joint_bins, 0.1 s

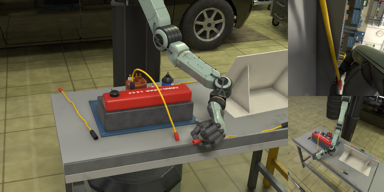R joints -47 32 45 -70 -60 21, 676 328 46, 47 -72 -51, 84 55 0, 5, tips 23 37 129, 24 70 131, 8 53 82, -13 50 72. Torso joints 680. Base. Camera 1865 279 843, -88 -11 -46, -13 99 2

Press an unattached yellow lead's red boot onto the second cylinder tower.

128 128 128 128 128 128 18 128 126 128 128 129 128 128 128 128 128 128 128 128 128 128 128
